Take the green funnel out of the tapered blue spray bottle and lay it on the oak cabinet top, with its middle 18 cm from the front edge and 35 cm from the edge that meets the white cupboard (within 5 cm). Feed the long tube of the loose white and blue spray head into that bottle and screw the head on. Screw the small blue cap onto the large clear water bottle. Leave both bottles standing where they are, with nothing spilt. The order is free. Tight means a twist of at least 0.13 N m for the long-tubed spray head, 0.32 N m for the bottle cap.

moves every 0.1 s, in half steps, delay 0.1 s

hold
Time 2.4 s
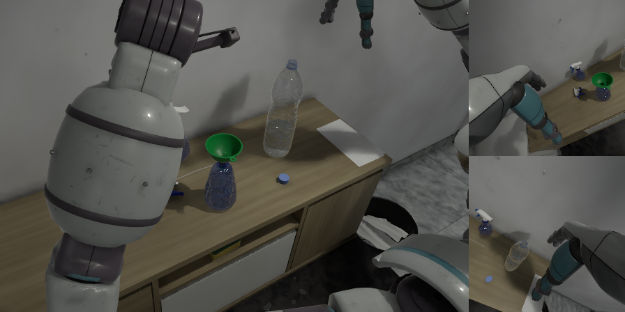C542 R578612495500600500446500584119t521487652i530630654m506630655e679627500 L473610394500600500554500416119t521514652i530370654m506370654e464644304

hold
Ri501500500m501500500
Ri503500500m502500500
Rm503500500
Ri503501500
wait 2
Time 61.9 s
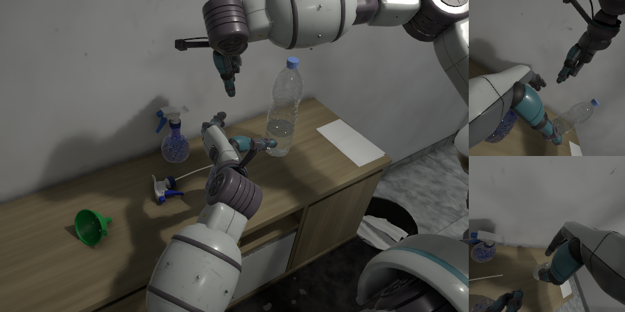C542 R509646479520598506501494600020t522528652i523582654m509555592e612583466 L518659447554528579583500443119t521514652i530370653m506370654e478691289

R457536477500484497500 L477526461499498501500e509430421
R460532477500486497500e466534496 L482528463e514452435
R464530479500488497500e469546504 L486528467e522488447
R465534483500488497500e467552506 L486530470e530516456
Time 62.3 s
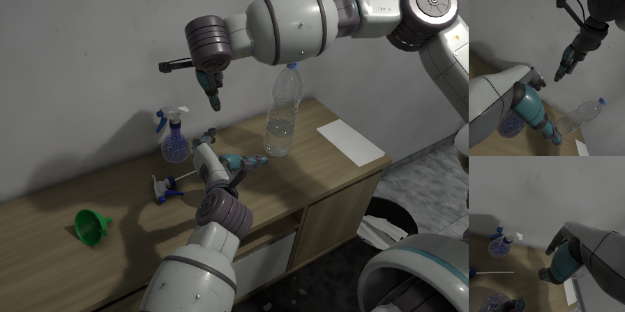C542 R500654474522597508490495599023t522528653i522588655m509555593e603588463 L514664438553529580583500444119t521514652i530370653m506370654e480679273

R464532484500488497500e470550503 L483530470e537532460
R457538480500486494500e463562501 L480540464e548554455
R447544473500482494500e453576497 L475552455499498501500e566574450
R439552467500478494500e449582490 L472562449e581584446
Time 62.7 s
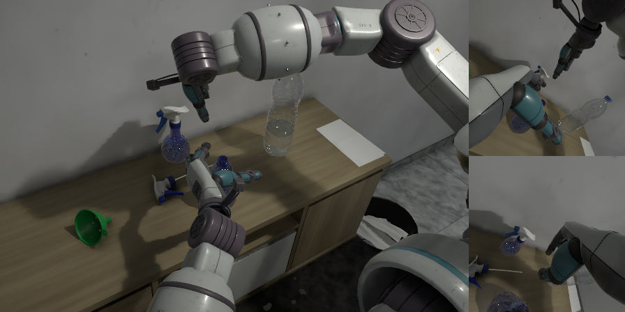C542 R492661470524597509481495598023t522528653i522588655m509555593e596600464 L510671431553529579583500444119t521514652i530370653m506370654e488685263

R431560461502476493500e443568474 L471570445497498500500e591582443
R424566456500474492500e438556457 L471580439
R420568452500472492500e438570454 L470584435500498500500
R420568455500472492500e440570450 L470578438499498501500
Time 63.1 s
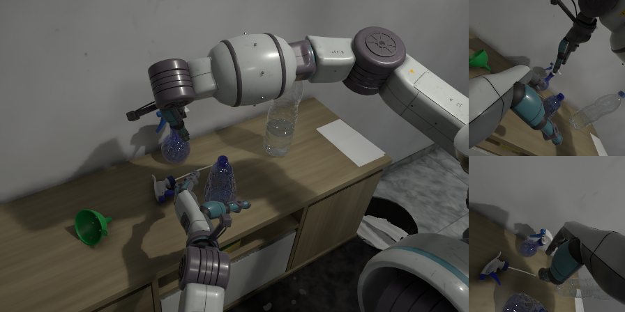C542 R478673463528595513464497593023t522528653i522588655m509555593e584615458 L504686420552531580584499446119t521514652i530370653m506370654e505699251

R433576464502474493500e449574457 L479552462499498501500
R453578476502478496500e468568475
R487590495500486497500e494570505
R515590513e519574532
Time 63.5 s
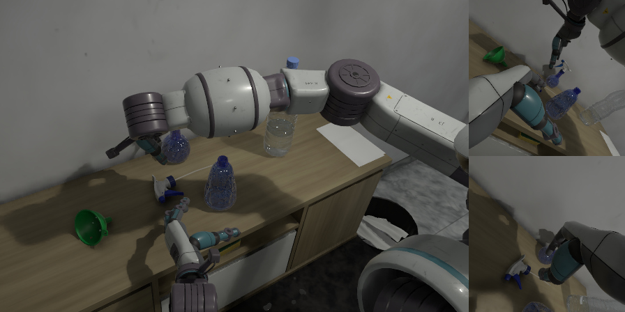C542 R465688455532593519448500586023t522528653i522588655m509555593e574630449 L500697411551531580585500447119t521514652i530370653m506370654e513695241

R519562515500498503500e520558533
R510526507 L501502501
hold
R500498497 L500500497
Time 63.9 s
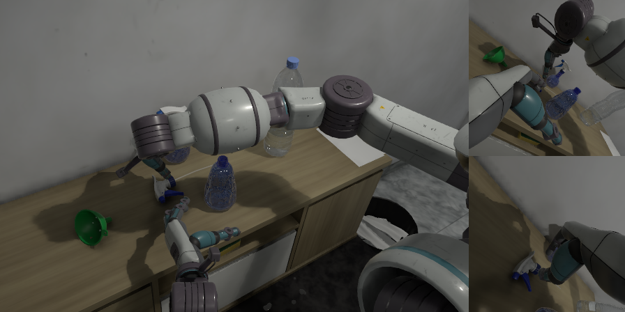C542 R467700457531593520446500584023t522528653i522588655m509555593e576640454 L500697412551531580585500447119t521514652i530370653m506370654e513695241

hold
hold
hold
R500500500 L500500500
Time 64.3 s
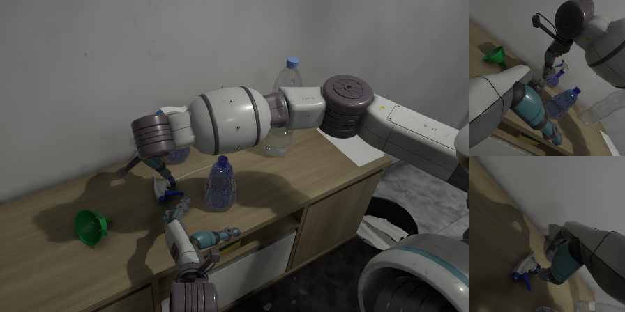C542 R467700457531593520446500584023t522528653i522588655m509555593e576640454 L500697412551531580585500447119t521514652i530370653m506370654e513695241

hold
hold
R507526505501502499500
R515550510501506499500
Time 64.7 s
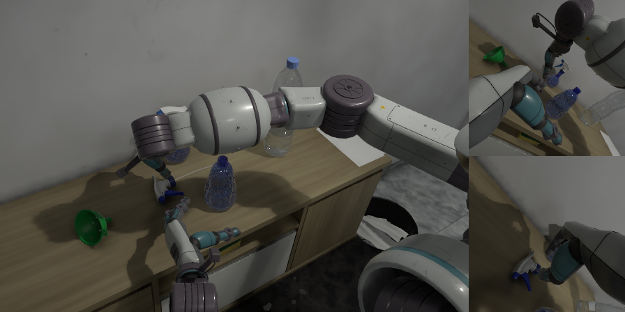C542 R467700457531593520446500584023t522528653i522588655m509555593e576641454 L500697412551531580585500447119t521514652i530370653m506370654e513695241

R517558512
R514548512
R511538509500502500500
R511530506
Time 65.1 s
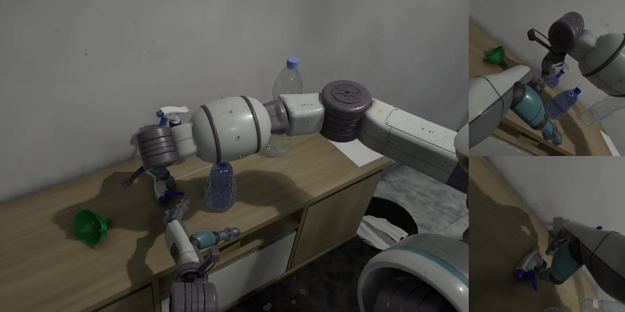C542 R470710459532593520448500585023t522528653i522588655m509555593e577645456 L500697412551531580585500447119t521514652i530370653m506370654e513695241

R510526505e508526509
R508524503e507530507
R506516503e504520504
R501506501e501508501
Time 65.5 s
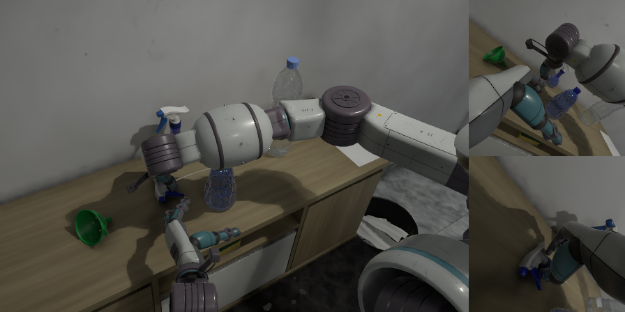C542 R472716460532593519449500586023t522528653i522588655m509555593e579650458 L500697412551531580585500447119t521514652i530370653m506370654e513695241

hold
Rt500499501i500498500
Ri501495500
Rt500499500i501495500
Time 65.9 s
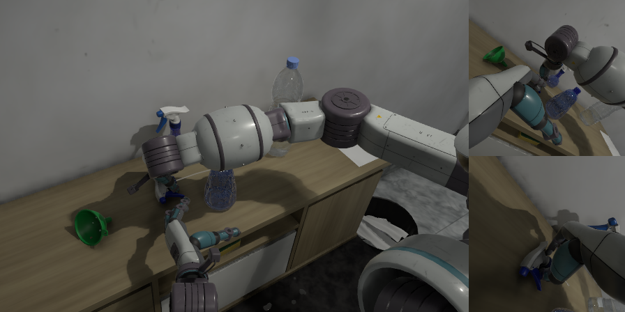C542 R472717460532593519449500586024t521527653i522587655m509555593e579651458 L500697412551531580585500447119t521514652i530370653m506370654e513695241

Ri501495500
Ri500495500
Ri500495500
Ri500495500
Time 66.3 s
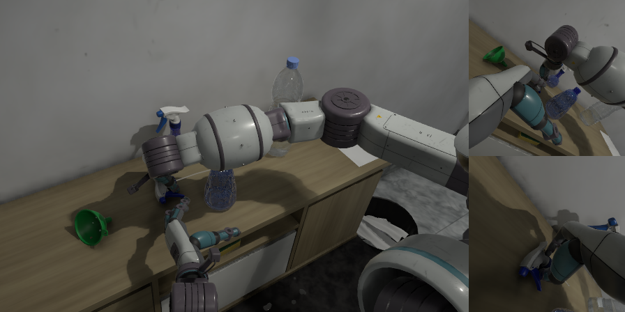C542 R472717460532593519449500586021t521526653i523581655m509555593e579651458 L500697412551531580585500447119t521514652i530370653m506370654e513695241

Ri501495500
Ri501494500
Ri501494500
Rt500504500i500497499
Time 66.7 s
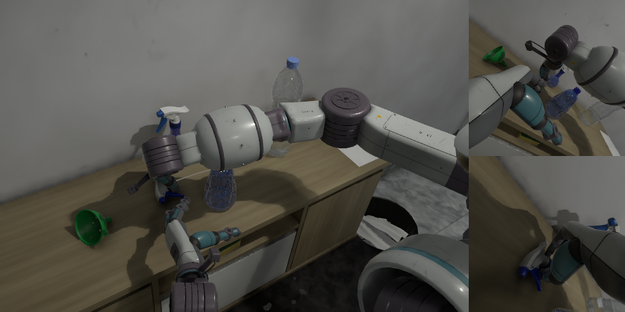C542 R472717460532593519449500586019t521526653i524577655m509555593e579651458 L500697412551531580585500447119t521514652i530370653m506370654e513695241

Rt501510499i501493497m500500497
Rt501516498i502489496m500499496
Rt501511498i502491497
Rt501506499i501495499m500500496
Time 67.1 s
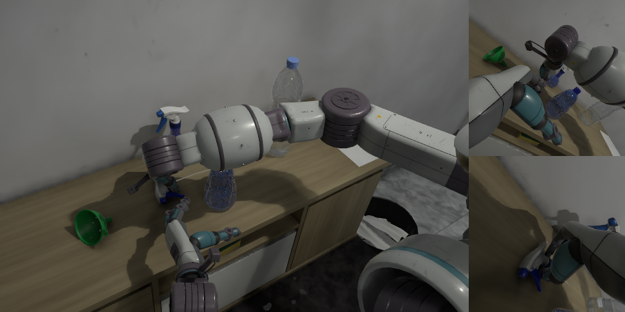C542 R472717460532593519449500586017t521528653i524575655m509555591e579651458 L500697412551531580585500447119t521514652i530370653m506370654e513695241

Rm500500496
Rm500500496
Rm500500496
hold
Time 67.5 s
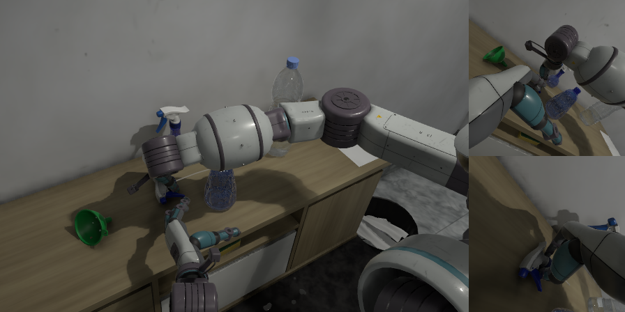C542 R472717460532593519449500586017t521528653i524575655m509554586e579651458 L500697412551531580585500447119t521514652i530370653m506370654e513695241

R500496500m500500496
R499468501
R499436501
R500418500t501507499i501493498m500501498
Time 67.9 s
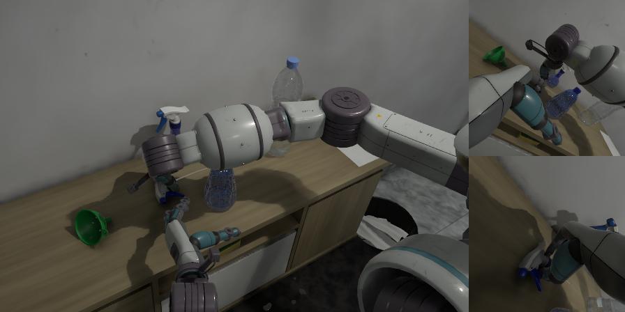C542 R472715460532593519449500586017t521528653i524576655m509554582e579650458 L500697412551531580585500447119t521514652i530370653m506370654e513695241

R500422497t501506499i501494498
R499450499
R500482500
R500500500t500507499
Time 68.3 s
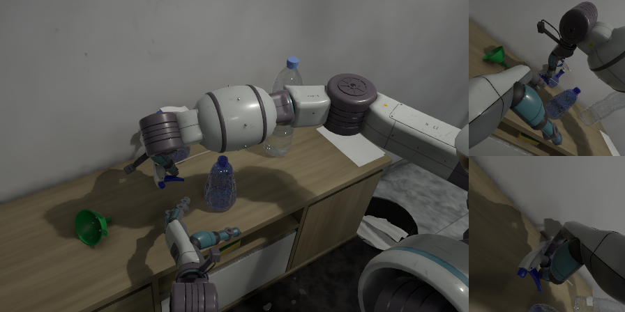C542 R472699460531593519449499586017t522528653i524575655m509555580e579641458 L500696412551531580585500447119t521514652i530370653m506370654e513695241

Rt500506499
hold
hold
hold
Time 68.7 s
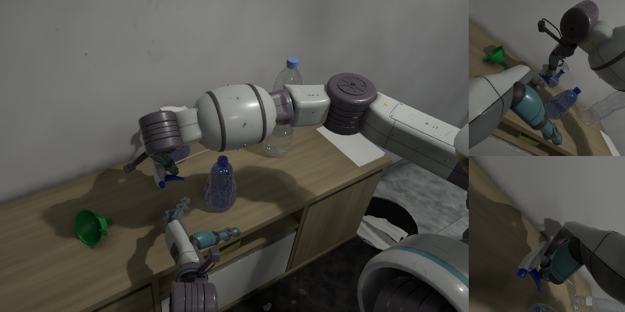C542 R472699460532593519449500586017t521528653i524575655m509555580e579641458 L500697412551531580585500447119t521514652i530370653m506370654e513695241

R501500499
hold
hold
hold
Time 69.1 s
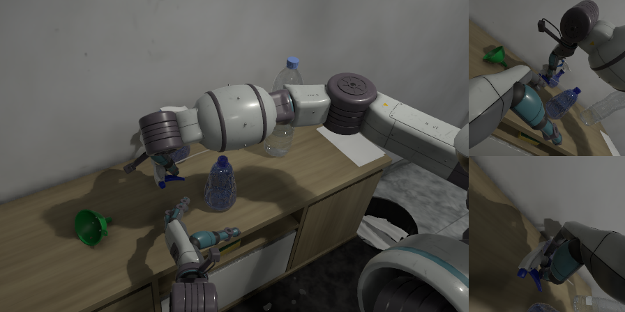C542 R472699460532593519449500586017t521528653i524575655m509555580e579641458 L500697412551531580585500447119t521514652i530370653m506370654e513695241

R506468500498506515500
R513436499496514534500e544484547
R520416501496518542500t501507499e553474554
R521420499493518542500t501509498i500493498e551460549
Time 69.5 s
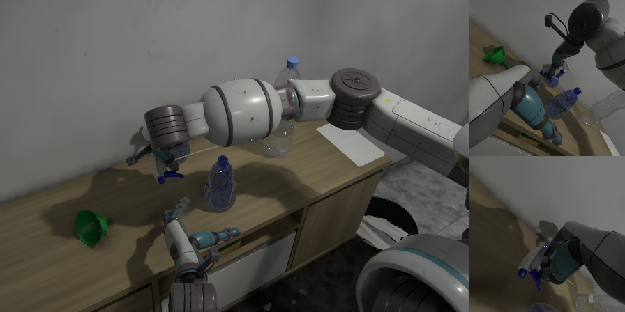C542 R472693460522596517453495588017t521528653i524575655m509555580e583639463 L500697412551531580585500447119t521514652i530370653m506370654e513695241

R520424498494518541500t502510498i501491497m500501499e551448543
R520426498494518541500t501512498i501490497e552442539
R521428497493516539500t502512498i502488497e552452536
R526428498491518541500t501511498i501490497e548474534 L501500504
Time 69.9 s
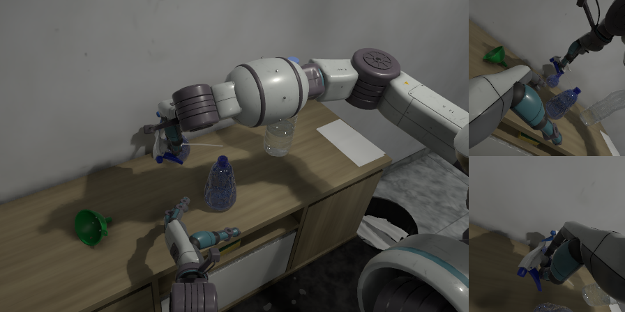C542 R475677459494599513467486593017t522528653i524575655m509556579e594630472 L500697412551531580585500447119t521514652i530370653m506370654e513695241

R530432497493518542500t501512498i502488497e550492536 L495500524
R531438496494518541500t501511498i502490497e547498533 L488498546
R531440496493516539500t501512498i502488497e544502530 L486498559
R531440493493516539500t501514497i502487496e540484523 L489498559
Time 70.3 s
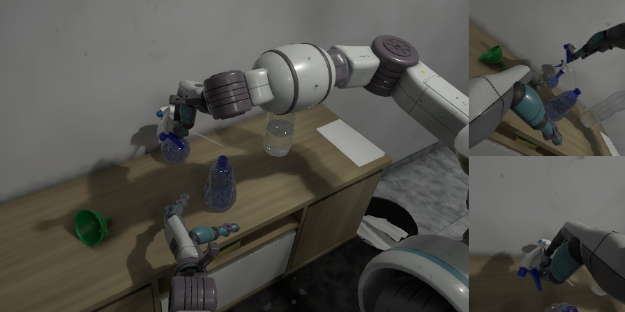C542 R480662458465593511484483597017t522528653i524575655m509556579e605626480 L499697416551531580585500447119t521514652i530370653m506370654e509698246

R536442491494518541500e540470520 L489500556
R537438490494518541500e539466516 L490496551
R539442489496518539500e539460513 L493498531
R539448489496518539500e534464510 L498500513
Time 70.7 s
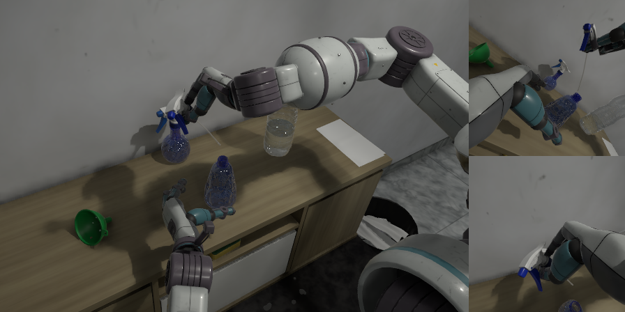C542 R486649456440579512501485599017t521529653i524575655m509556579e614621484 L497696428551531580584500446119t521514652i530370653m506370654e502703258

R543454485494518541500e537454507
R550466481493516539500e539446504
R560482480494516541500e538444500
R567494478494518541500e533440494
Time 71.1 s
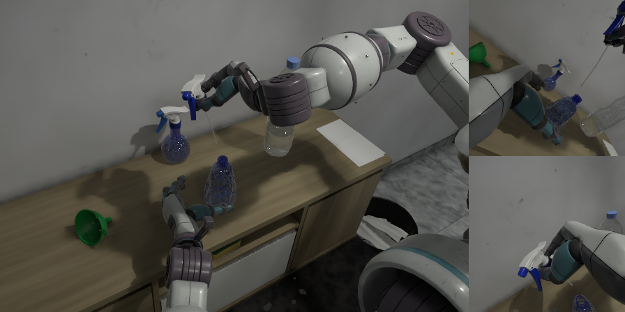C542 R496638453420556519519493598017t521529653i524575655m509556579e624609486 L497696430551531580584500447119t521514652i530370653m506370654e501704260

R576506476493518539500e527444491
R577510475494516535500e520452489
R552508482496512523500e506468489 L500500500
hold
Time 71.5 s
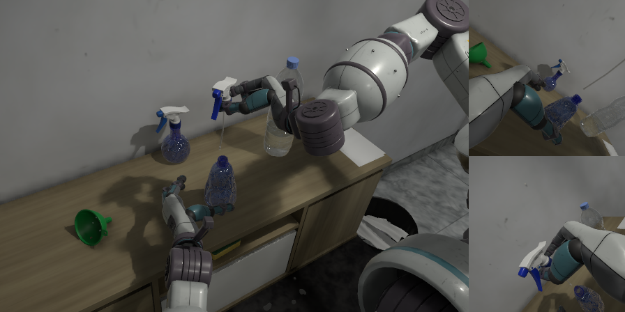C542 R509637449410535526529503596017t521529653i524575655m509556579e628601485 L497696430551531580585500447119t521514652i530370653m506370654e501704260

hold
Rt502509498i501491497
Rt502505499i500495498
hold
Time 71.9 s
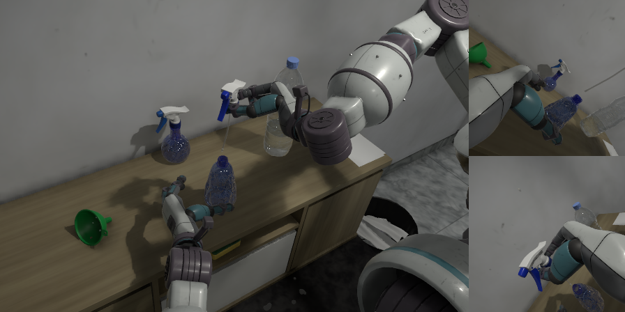C542 R511638449410532528531505595017t521529653i524575655m509556579e628599484 L496696430551531580585500447119t521514652i530370653m506370654e501704260

R499504499500500497500 L508508514
R494512500499500493500m500499501 L524524541
R494514500497500491500 L533534559501498499500t500497501i500507501m500504500
L539534562t500495501m500505500
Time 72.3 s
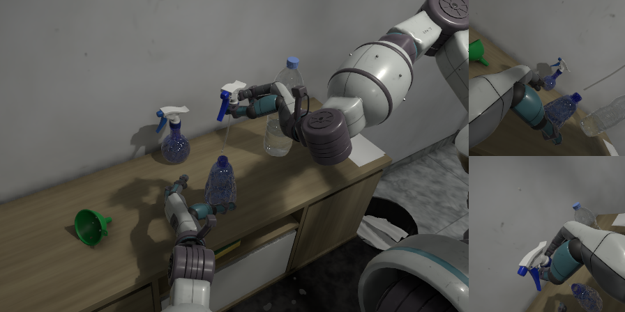C542 R511638448410534528532505595018t522528653i524576655m509556579e627599484 L499698433551531580584500446119t521514652i530370653m506370654e502709264

R499502499 L536526554m500505500
L530516541t500496501m500504500
R500500500500498500500 L517508525
R500500500 L508504512
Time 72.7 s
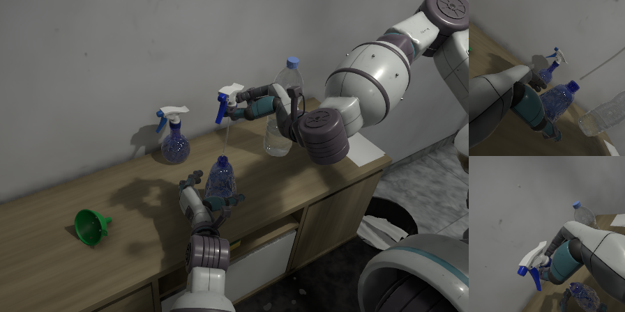C542 R511640448411536528532505595017t522528653i524576655m509555580e626600484 L506704445550530581585500447113t522509653i529377654m506375654e507724277

Lt500499500
hold
Lt500497500i500505500m500504500
Lt500495500i500506500m500505500
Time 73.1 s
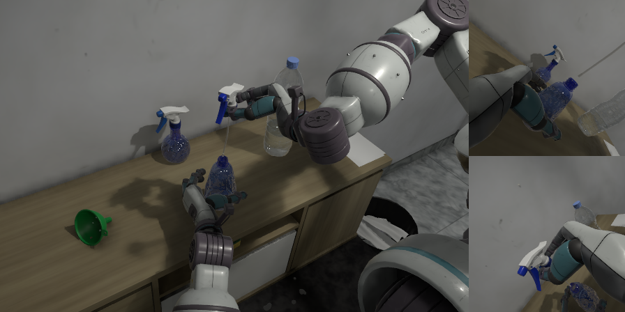C542 R511640448411536527531505595017t522528653i524576655m509555580e627600484 L507704446550531581585500447110t522507653i529377654m506377654e508726279

Li500506500m500505500
Rt500506499 Lt500496500i500506500m500505500
Lt500496500i500506500m500505500
Lt500496500i500506500m500505500
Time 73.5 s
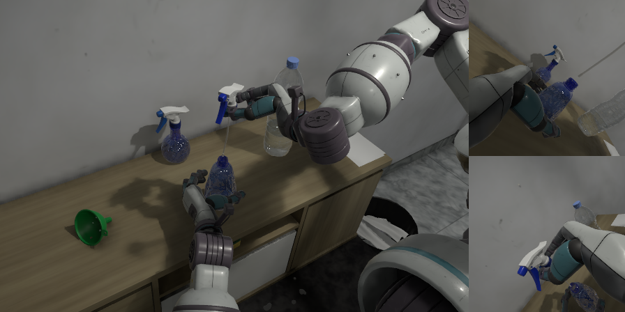C542 R511640448411536527531505595017t522528653i524576655m509555580e627600484 L507704446550530581585500447099t522502653i529384654m506382654e508726279

Lt500496499i500506500m500505500
Lt500496499i500506500m500505500
Lt500496500i501506500m500505500
Lt500494500i501506500m500505500
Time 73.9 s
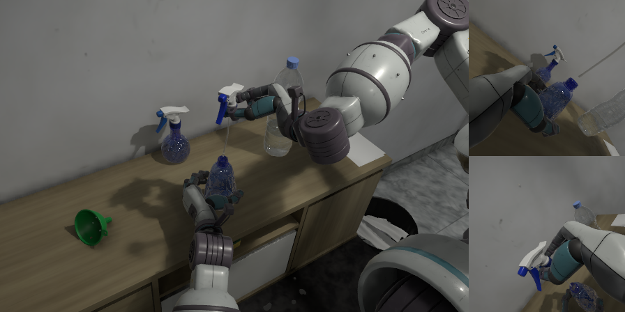C542 R511640448411536527531505595017t522528653i524576655m509555580e627600484 L507704446550530581585500447086t522497653i529392654m506388654e508726279

Lt500493500i500506500m500505500
Li500506500m500505500
Lt499500500i500501500m499500500
Lt500494500i500503500m500501500
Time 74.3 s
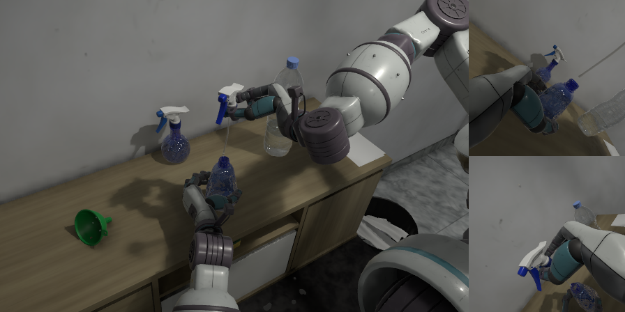C542 R511640448411536527531505595017t522528653i524576655m509555580e627600484 L507704446550531581585500447077t522492653i530398654m506393654e508726279

Lt500488501i500506500m500503500
Lt501483500i500509500m500505500
hold
Li499510499m500506499
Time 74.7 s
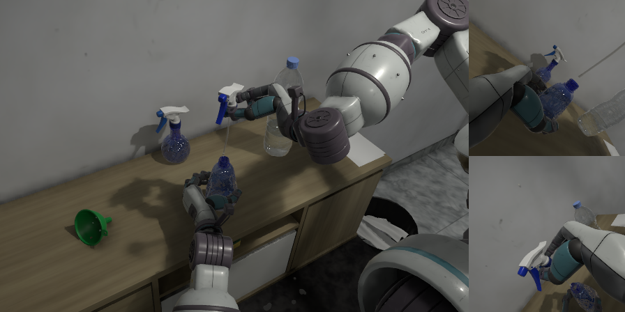C542 R511640448411536527531505595017t522528653i524576655m509555580e627600484 L507704446550530581585500447075t522491653i530399655m506392655e508726279

hold
Lt500485499
hold
R501504501
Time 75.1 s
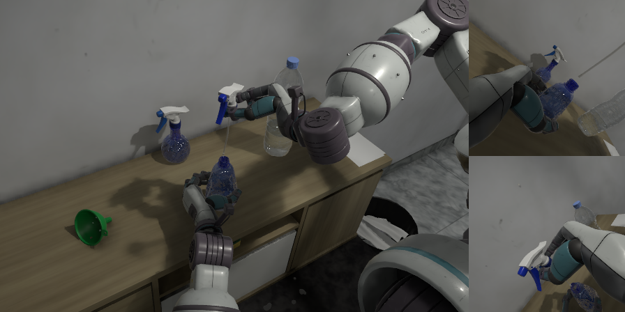C542 R511640448411536527531505595017t522528653i524576655m509555580e627600484 L507704446550530581585500447075t522491653i530399654m506393654e508726279

R504514504500502500500
R504522504
R501528504
R500534503
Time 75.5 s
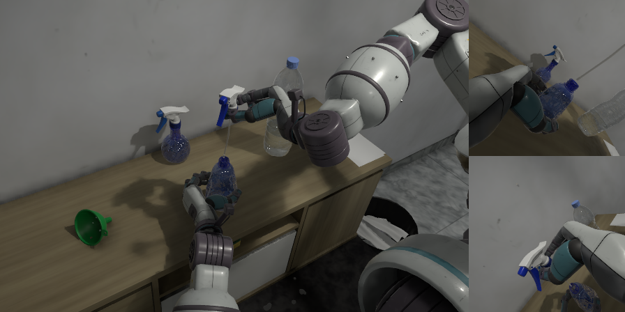C542 R511642449411536528532505595017t522528653i524576655m509555580e627601485 L507704446550530581585500447075t522491653i530399654m506393654e508726279

R499544501
R497556500t499506499i501494499
R493568501
R493570501
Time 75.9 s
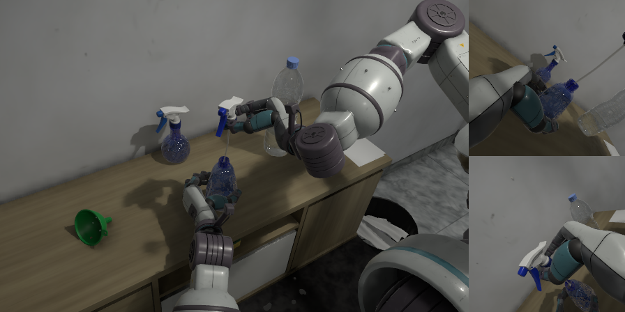C542 R511653449411536528532505595017t521528653i524576655m509555580e623608486 L507704446550531581585500447075t522491653i530399654m506393654e508726279

R492568500e476526498
R496564498e475498488
R499558499t501506499i501493498e478488485
R500542500t501508499i501492498e485500492
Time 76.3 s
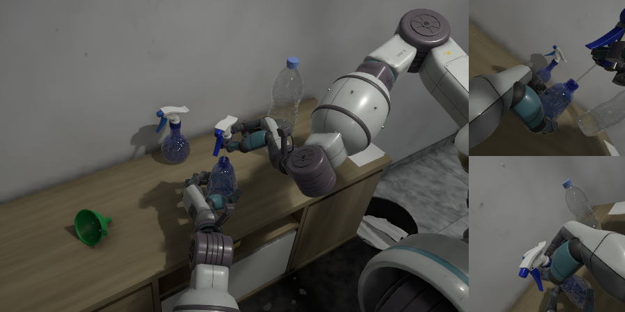C542 R509666449411536528532505595017t520528653i524576655m509555580e619611485 L507704446550531581585500447075t522491653i530400654m506393654e508726279

R500522500499500499500t502509498i502490497m500501499e493508498
Rt502508499i501492498
Rt502506499i501494498
R500498500
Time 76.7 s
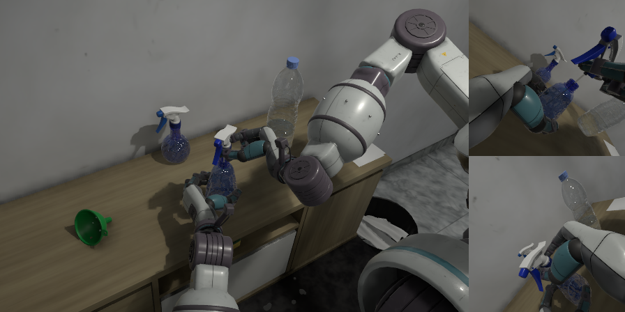C542 R510671449411536528532505595017t521528653i524576655m509556579e617611484 L507704446550530581585500447075t522491653i530399654m506393654e508726279

R500506500m500499501
R500518500
R499524499
R497526500
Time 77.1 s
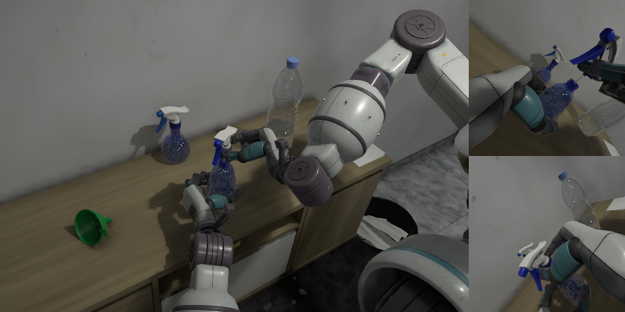C542 R510673449411536528532505595017t521528653i524576655m509555580e617612484 L507704446550531581585500447075t522491653i530399654m506393654e508726279

R499524501
R501518501
R501512501
R500508503
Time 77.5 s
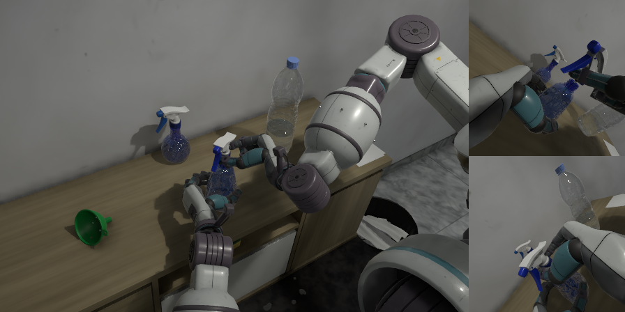C542 R509677449411536528532505595017t521528653i524576655m509555580e615615484 L507704446550531581585500447075t522491653i530399654m506393654e508726279

R500506503
R503504503
R504502499
hold
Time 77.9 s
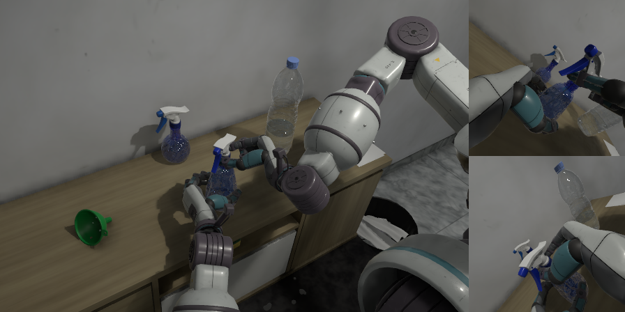C542 R510679450411536528532505595017t521528653i524576655m509555580e616616484 L507704446550530581585500447075t522491653i530399654m506393654e508726279

R502502496
R500502494
R499502496
R494502497
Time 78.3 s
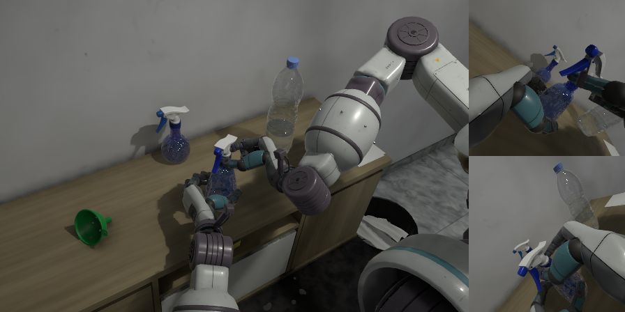C542 R510679449411536528532505595017t522528653i524576655m509555580e615616484 L507704446550530581585500447075t522491653i530399654m506393654e508726279

R494502500
R494502503
R497500506
R500500506
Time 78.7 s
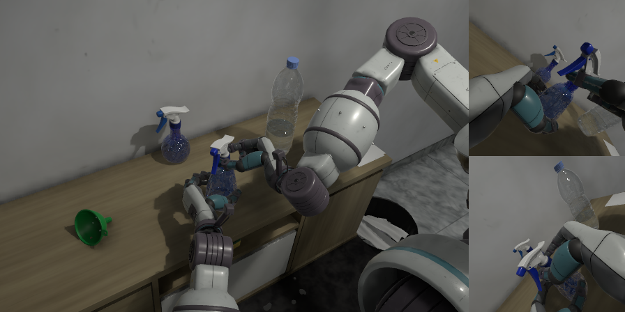C542 R509679449411536528532505595017t522528653i524576655m509555580e614617484 L507704446550530581585500447075t522491653i530399654m506393654e508726279

R503502506
R504502502 Lt499484500i500509500m500505500
R503504500
R500504497t499509499i501493499
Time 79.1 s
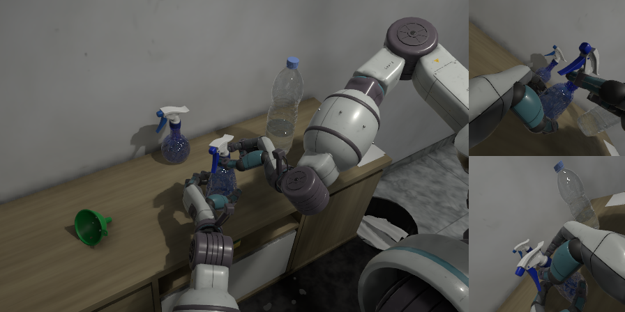C542 R509679449411536528532505595017t523528653i524575655m509555580e615617484 L507704446550531581585500447075t522491653i530399654m506393654e508726280

R500508497t499507499i501495499m500501499
R500508500t499509498i501493498
R500508500t498510498i501491497
Rt498512498i501490497
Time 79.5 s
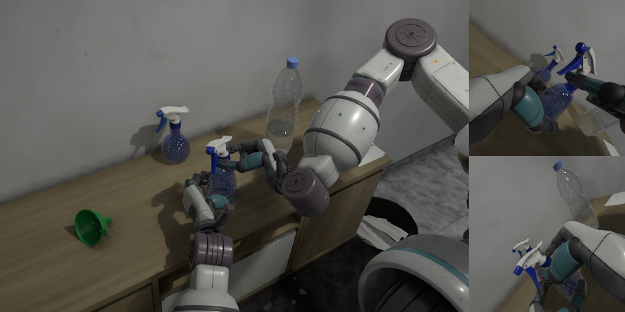C542 R510680449411536528532505595018t524528653i524575655m509556579e615617484 L507704446550530581585500447075t522491654i530399655m506393654e508726279

R500504500t497513498i501489497
Rt498515497i502488496
hold
R501502501t497514497
